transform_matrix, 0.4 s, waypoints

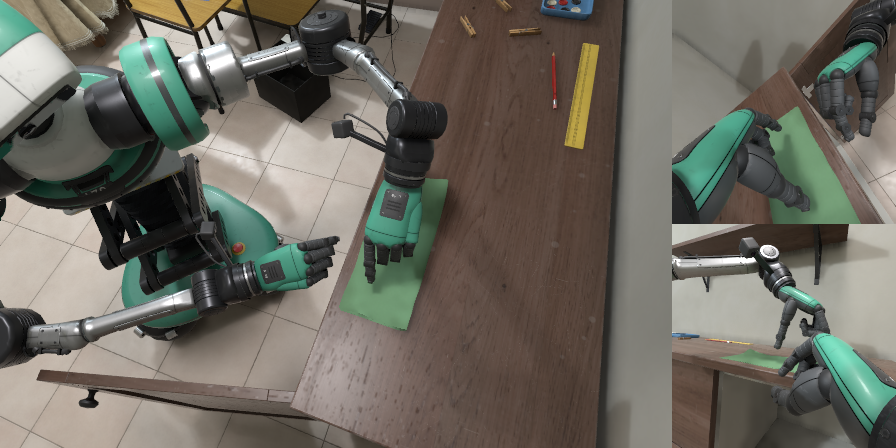R 462 356 805, -21 84 -50, 49 53 69, 7, tips 15 31 124, 15 62 125, 6 44 74, -10 40 66, -22 39 60. L 533 426 847, 1 -1 -100, -71 70 -1, 68, tips 15 10 124, 15 -102 124, 6 -44 75, -10 -40 66, -21 -39 60. Camera 780 285 1454, -46 14 -88, 42 90 -8
right matrix: -0.849 0.486 -0.210 0.462 0.097 0.533 0.841 0.356 0.520 0.693 -0.499 0.805; gripper: 0.007; thumb: 0.015 0.031 0.124; index: 0.015 0.062 0.125; middle: 0.006 0.044 0.074; ring: -0.010 0.040 0.066; little: -0.022 0.039 0.060
left matrix: -0.702 -0.712 0.011 0.533 -0.713 0.702 -0.006 0.426 -0.003 -0.012 -1.000 0.847; gripper: 0.068; thumb: 0.015 0.010 0.124; index: 0.015 -0.102 0.124; middle: 0.006 -0.044 0.075; ring: -0.010 -0.040 0.066; little: -0.021 -0.039 0.060

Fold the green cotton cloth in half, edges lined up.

right matrix: -0.827 0.494 -0.268 0.425 0.043 0.531 0.846 0.372 0.560 0.689 -0.460 0.805; index: 0.015 0.063 0.125; little: -0.022 0.039 0.059
left matrix: -0.701 -0.713 0.011 0.533 -0.713 0.701 -0.006 0.426 -0.003 -0.012 -1.000 0.847; thumb: 0.015 0.010 0.123; index: 0.015 -0.102 0.125; ring: -0.010 -0.041 0.065; little: -0.021 -0.040 0.060
